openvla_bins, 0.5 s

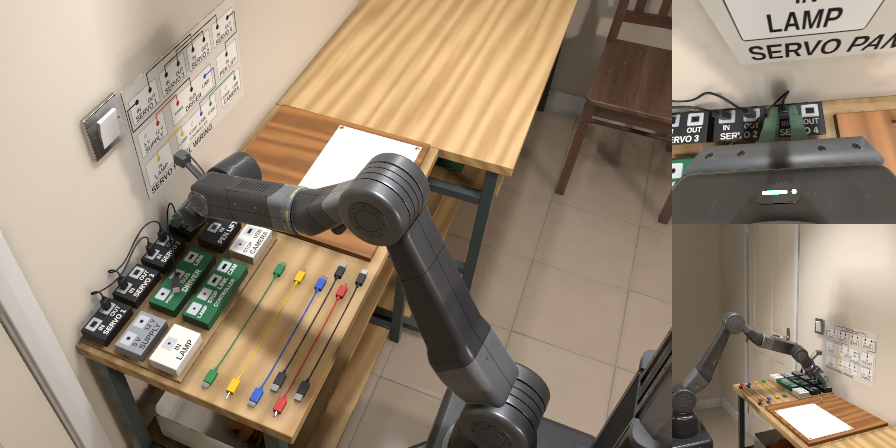R -317 -14 1375, -61 31 73, 40 -67 63, 14. Base. Camera 1045, 1 -69 -72

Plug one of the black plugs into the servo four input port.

127 119 121 130 126 130 0 128 128 128
